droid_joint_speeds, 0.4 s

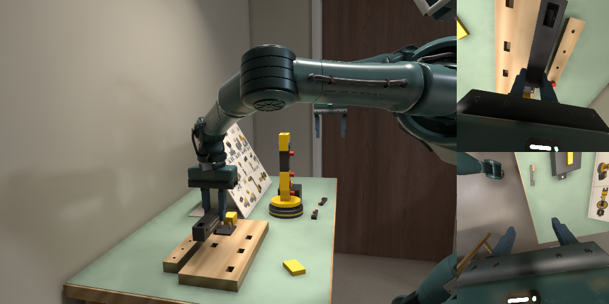R joints 121 56 -119 109 -75 82 -60, 431 -269 981, 0 0 -100, 95 31 0, 74. L joints 102 47 -121 87 100 -69 -36, 513 297 860, 1 0 -100, 95 31 1, 27. Torso joints 361. Base. Camera 3 922 1164, 58 -79 -18, -81 -58 -5

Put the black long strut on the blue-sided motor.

[0.00, 0.00, 0.00, 0.00, 0.00, 0.00, 0.00, 0.33, 0.24, -0.34, 0.11, 0.05, 0.20, -0.23, 0.33, 1.00, 0.001, 0.000, 0.000, 0.000]
